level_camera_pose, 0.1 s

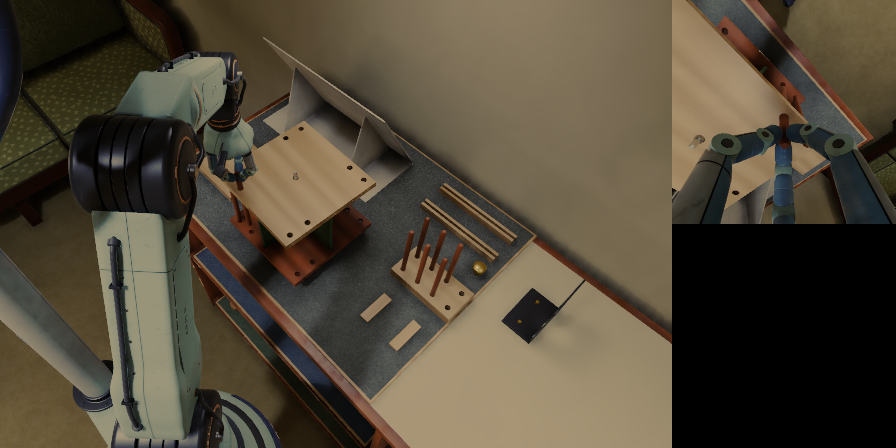R -199 779 645, -1 100 2, -85 -2 52, 7, tips 0 -11 147, 10 5 147, -10 5 148. Base. Camera 1876, 0 83 56, 100 0 0
R450695411499600502415498552007t500500500i500500500m500500500 B500500500

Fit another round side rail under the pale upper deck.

R450695411499600502415498552000t500507497i486496493m514494492
